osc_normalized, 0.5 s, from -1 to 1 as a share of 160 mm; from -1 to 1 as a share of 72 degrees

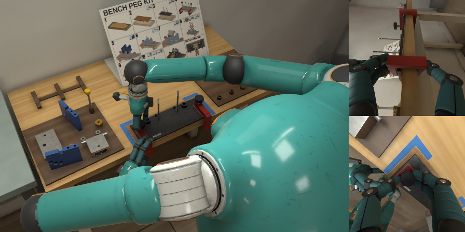R 456 117 60, 1 0 -100, 75 -67 1, 23, tips 0 -21 145, 12 20 146, -12 19 146. L 398 123 -8, 53 -85 -1, 0 0 -100, 70, tips 0 44 145, 12 -44 146, -12 -44 146. Base. Camera -203 425 934, 54 -37 -75, -53 -85 3

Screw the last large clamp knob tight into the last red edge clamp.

[0.000, 0.001, -0.006, -0.003, -0.001, 0.020, 0.87, 0.000, 0.000, 0.000, 0.000, 0.000, 0.000, 0.000, 0.000, 0.000, 0.000, 0.000, 0.000, 0.000, 0.000, 0.000, 0.12, 0.000, 0.000, 0.000, 0.000, 0.000, 0.000, 0.000, 0.000, 0.000, 0.000, 0.000, 0.000]
